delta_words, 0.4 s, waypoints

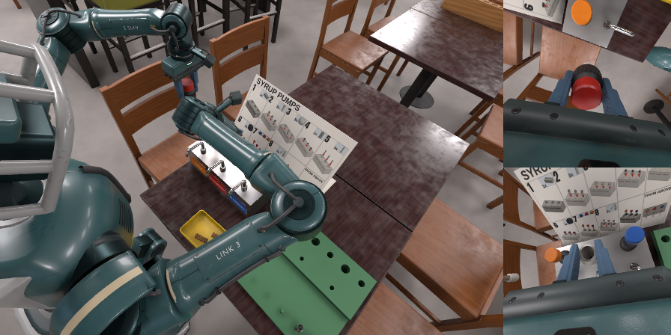R -6 560 517, 44 73 52, 70 9 -71, 24. L -151 546 647, 0 100 0, -62 0 -78, 44. Base. Camera 850, 6 82 57, 100 -7 0

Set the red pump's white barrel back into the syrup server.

R right 16 down 50 away 28 tipnear 2 cw 9 tipright 5 close 9 L right 0 close 10 B500500500
